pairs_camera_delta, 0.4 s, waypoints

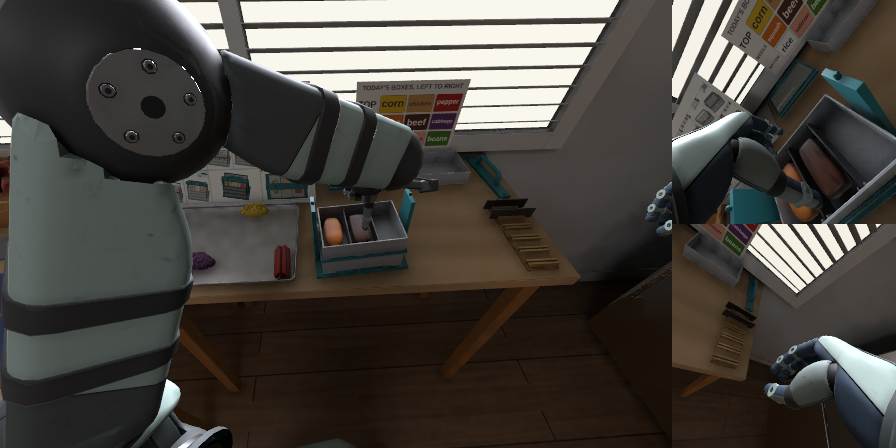R 455 -2 388, 0 69 72, 45 -65 62, 12, tips 13 27 105, 20 52 105, 6 52 105, -8 34 55. L 49 -32 559, -5 70 71, 14 71 -69, 57, tips 12 8 104, 13 -87 105, 5 -36 62, -8 -33 55. Base. Head 21 46. Camera 514, 0 -70 -72

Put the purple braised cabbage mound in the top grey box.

R: position x=-1 y=+0 z=+0 rotation rx=+0.0 ry=+0.0 rz=-0.1 grip=-1 thumb thumb_x=+0 thumb_y=+0 thumb_z=+0 index index_x=+0 index_y=+0 index_z=+0 middle middle_x=+0 middle_y=-1 middle_z=+0 ring ring_x=+0 ring_y=+0 ring_z=+0 | L: position x=-94 y=-76 z=-19 rotation rx=-2.3 ry=+16.7 rz=+21.5 grip=-2 thumb thumb_x=+0 thumb_y=-1 thumb_z=+0 index index_x=-1 index_y=+1 index_z=+0 middle middle_x=+0 middle_y=+0 middle_z=+0 ring ring_x=+0 ring_y=+0 ring_z=+0 | base forward=+0 left=+0 turn_left=+0.0 | head pan=-0.1 tilt=+0.0
